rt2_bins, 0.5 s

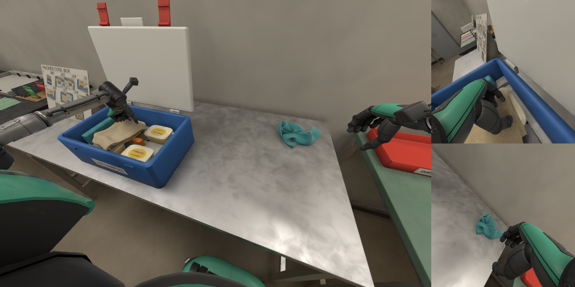R 530 -236 1051, 17 4 -98, 95 26 18, 47, tips 15 16 124, 21 78 125, 4 77 125, -12 78 122, -28 80 109. L 518 620 933, 26 -4 -96, -14 -99 0, 20, tips 15 -22 124, 15 -71 125, 6 -43 74, -10 -40 66, -21 -39 60. Base. Head 20 40. Camera 119 29 1332, 66 26 -71, 34 -94 -3

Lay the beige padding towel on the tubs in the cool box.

0 128 128 128 128 128 128 131 128 128 128 128 128 128 128 128 128 128 128 128 128 128 128 128 128 118 128 128 128 228 128 121 127 128 134 127 128 128 126 128 128 126 128 128 126 128 128 128 128 128
